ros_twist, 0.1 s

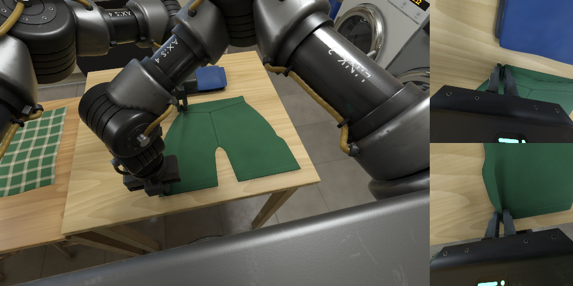R 327 77 14, 0 0 -100, 0 -100 0, 11. L 588 -6 15, 0 0 -100, 1 -100 0, 11. Base. Head -12 58. Camera 116 -14 531, 52 -11 -85, -21 -98 0

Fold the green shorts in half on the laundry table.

right_twist: {linear: {x: -0.005, y: -0.013, z: 0.005}, angular: {x: 0.00, y: 0.00, z: 0.00}}
right_gripper: {position: 0.008}
left_twist: {linear: {x: 0.000, y: -0.013, z: 0.001}, angular: {x: 0.00, y: 0.00, z: 0.00}}
left_gripper: {position: 0.008}
cmd_vel: {linear: {x: 0.000, y: 0.000}, angular: {z: 0.00}}
head: {pan: 0.00, tilt: 0.00}
